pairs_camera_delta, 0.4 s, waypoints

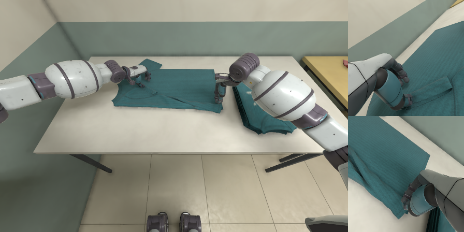R 255 -87 743, 0 79 61, 0 -61 79, 0, tips 21 57 150, 30 68 154, 6 63 152. L -191 -230 877, 14 35 93, -50 83 -24, 35, tips 22 -28 153, 30 -83 154, 6 -83 154. Base. Head 0 56. Camera 1437, 0 -56 -83

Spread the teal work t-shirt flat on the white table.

R: position x=+0 y=+1 z=+0 thumb thumb_x=+4 thumb_y=+16 thumb_z=-7 index index_x=-1 index_y=-15 index_z=-6 middle middle_x=+0 middle_y=-3 middle_z=-1 | L: position x=+11 y=-15 z=+11 rotation rx=+0.1 ry=+0.0 rz=+0.0 grip=+18 thumb thumb_x=+0 thumb_y=+10 thumb_z=+0 index index_x=+0 index_y=-10 index_z=+0 middle middle_x=+0 middle_y=-10 middle_z=+0 | base forward=+0 left=+0 turn_left=+0.0 | head pan=+0.1 tilt=-0.1
